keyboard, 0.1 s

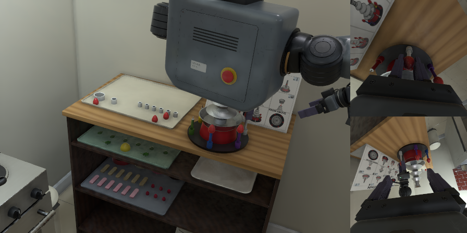R 542 591 1178, -58 64 50, -65 0 -76, 94. L 380 750 1400, 1 100 0, 11 0 -99, 29. Base. Camera 861, 4 49 87, 100 -7 0

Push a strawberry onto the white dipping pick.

L> f3 x6
